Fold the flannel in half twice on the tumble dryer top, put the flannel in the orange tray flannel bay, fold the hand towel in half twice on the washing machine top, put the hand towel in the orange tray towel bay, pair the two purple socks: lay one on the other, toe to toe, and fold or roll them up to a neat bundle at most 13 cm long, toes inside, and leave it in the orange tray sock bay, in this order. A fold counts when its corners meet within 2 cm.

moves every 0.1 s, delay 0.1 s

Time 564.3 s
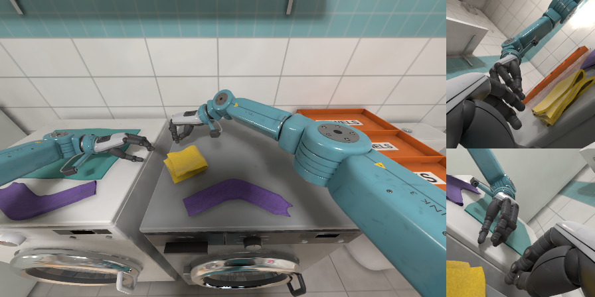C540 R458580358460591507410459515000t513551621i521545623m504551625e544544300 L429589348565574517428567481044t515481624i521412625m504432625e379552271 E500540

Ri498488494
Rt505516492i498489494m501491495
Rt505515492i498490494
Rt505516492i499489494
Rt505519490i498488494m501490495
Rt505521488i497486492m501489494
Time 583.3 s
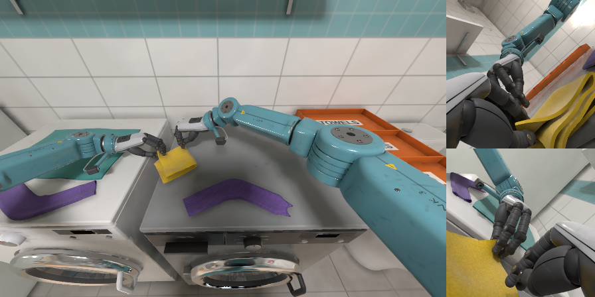C540 R462585356460591506410459515000t513559617i520542622m503550625e552546301 L442590350564574517428567481002t515461624i520444625m504445625e381553274 E500540

hold
Rt505512493 Lt501492497i500505498
Rt504513492i498488493
Rt503513492
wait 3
L499500499i500504499
hold
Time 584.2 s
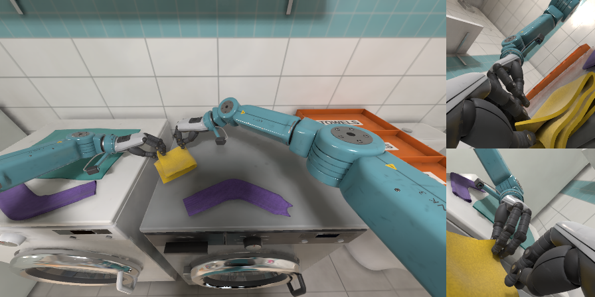C540 R462585356460591506410459515000t515559617i521542622m506549624e552546301 L442590350564574517428567481002t515462624i521445625m504445625e381553274 E500540

L498501498
L497501498
L497500499
L497500499m500504499
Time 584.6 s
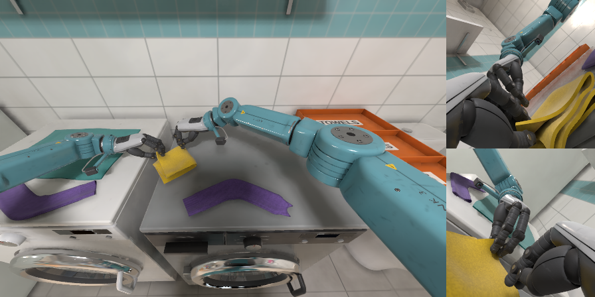C540 R462585356460591506410459515000t515559617i521542622m506549624e552546301 L441590350565574517428567481002t515462624i521445625m504445625e381553273 E500540

L497500498
L497500498
L498500498
Lm500503498
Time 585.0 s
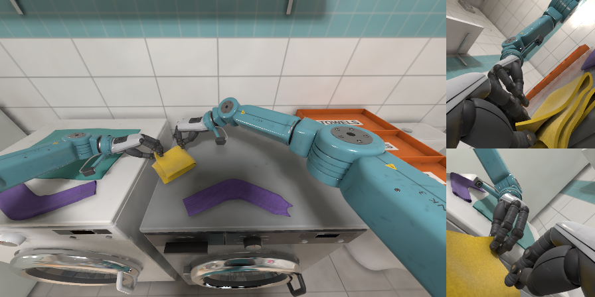C540 R462585356460591506410459515000t515559617i521542622m506549624e552546301 L440590349564574517428567481001t515462624i521445625m504446626e380553272 E500540

L499500499
hold
hold
hold
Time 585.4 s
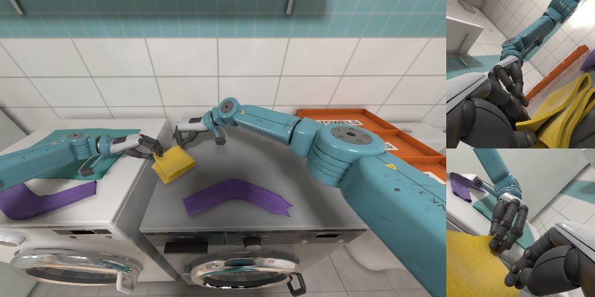C540 R462585356460591506410459515000t515559617i521542622m506549624e552546301 L440590349564574517428567481001t515462624i521445625m504446625e380553272 E500540

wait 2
R498500499
R495501499
R492501498
R490501498
R490503497
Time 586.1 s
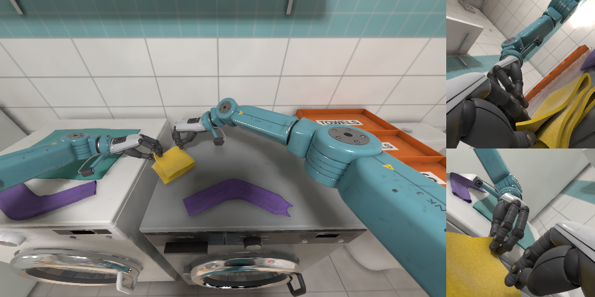C540 R460585356460591506410459515000t515559617i521542622m506549624e549546300 L440590349564574517428567481001t515462624i521445625m504446625e380553272 E500540

R490505497
R492507497
R494508498
R497508499
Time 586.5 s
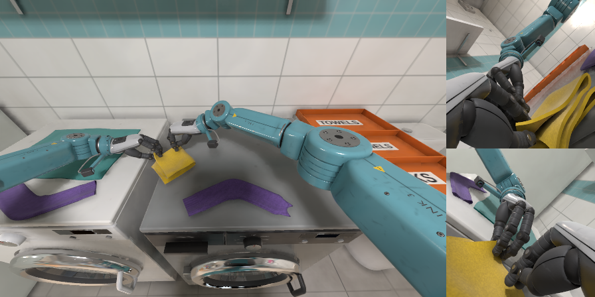C540 R456587354460591506410459515000t515559617i521542622m506549624e547548300 L440590349564574517428567481001t515462624i521445625m504446625e380553272 E500540

R498506500
R500503500
hold
Ri497485492m499488494
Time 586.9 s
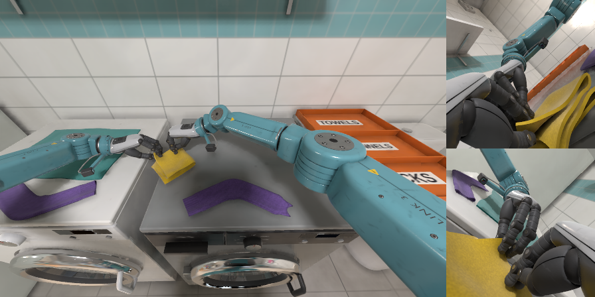C540 R455589354460591506410459515000t515559617i521542622m506549624e546549300 L440590349564574517428567481001t515462624i521445625m504446625e380553272 E500540

hold
hold
R500501500i497484491
R500503499
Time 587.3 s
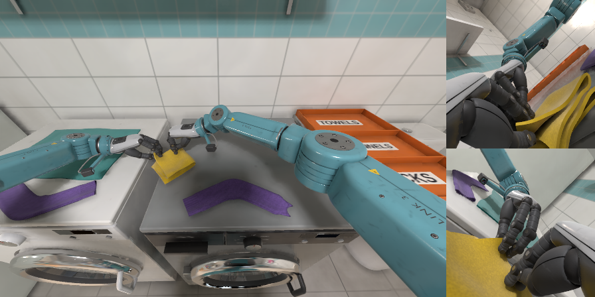C540 R455589354460591506410459515000t514559617i521542623m504549625e546549300 L440590349564574517428567481001t515462624i521445625m504446625e380553272 E500540

R499503499
R499503500
R499503500
R500503500
